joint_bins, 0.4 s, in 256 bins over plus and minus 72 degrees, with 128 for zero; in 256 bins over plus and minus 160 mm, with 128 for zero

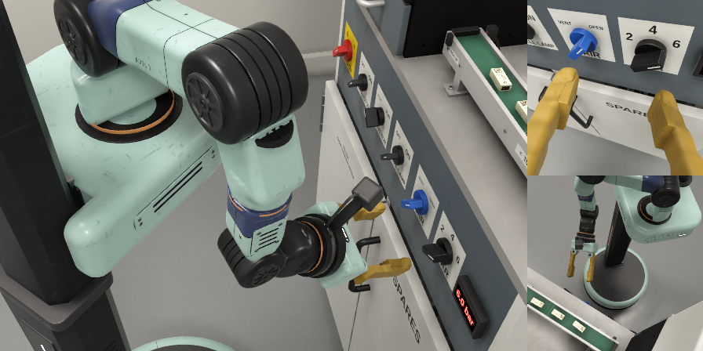R joints 106 68 120 100 59 14, 179 -274 822, 79 -30 -53, -52 -78 -34, 60. Torso joints 730. Camera -279 -420 1412, 57 40 -72, 57 -82 -1

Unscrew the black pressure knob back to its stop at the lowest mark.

128 163 113 149 163 137 127 128
